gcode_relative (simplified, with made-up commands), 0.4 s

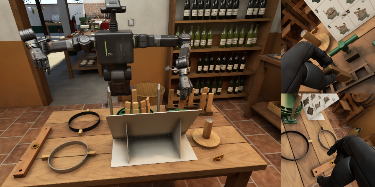R 409 -390 347, 1 0 -100, 76 64 0, 35, tips 14 12 124, 15 81 125, 7 44 74, -10 40 66, -22 39 60. L 471 428 149, 0 0 -100, -100 1 0, 10, tips 15 -31 125, 24 -56 126, 6 -57 125, -10 -40 66, -21 -39 60. Base. Camera 1398 84 664, -89 7 -45, 9 100 -2

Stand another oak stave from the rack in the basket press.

T1 G91 G1 X0.0 Y0.0 Z0.0 A0.0 B0.0 C0.0 S35.0
T2 G91 G1 X0.1 Y-0.2 Z8.8 A0.0 B0.0 C0.0 S0.0
T2 M100 (thumb) 3.0 -28.9 -11.0
T2 M100 (index) -2.9 8.2 -4.9
T2 M100 (middle) -0.7 14.2 -6.3
T2 M100 (ring) 0.1 0.3 -2.1
T2 M100 (little) -0.2 -0.1 -3.1
